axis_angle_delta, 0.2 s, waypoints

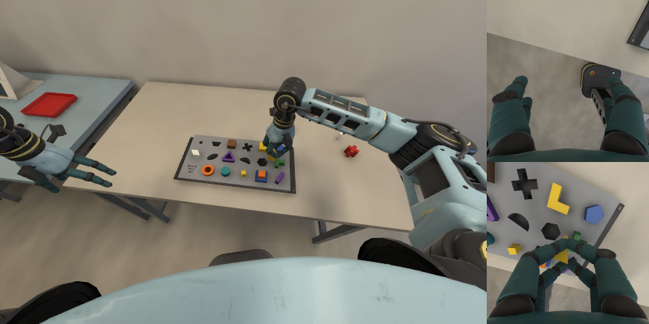R 461 -168 96, -1 0 -100, 12 -99 0, 0, tips 19 -5 129, 19 5 129, -19 5 130, -19 -6 130. L 378 399 165, 0 0 -100, 0 -100 0, 112, tips 19 66 131, 19 -66 131, -19 -66 131, -19 66 131. Base. Camera 123 -8 560, 55 -7 -83, -13 -99 0

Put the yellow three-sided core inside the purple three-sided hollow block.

right position: 2.0 7.9 -0.1; rotation: 0.08 -0.11 0.99 4.5; thumb: -0.1 0.6 -0.2; index: 0.0 -1.1 -0.6; middle: 0.0 -1.3 -0.7; ring: 0.0 1.3 -0.7
left position: 0.0 0.0 0.0; rotation: -0.79 -0.61 0.04 0.1
base: 0.0 0.0 0.0
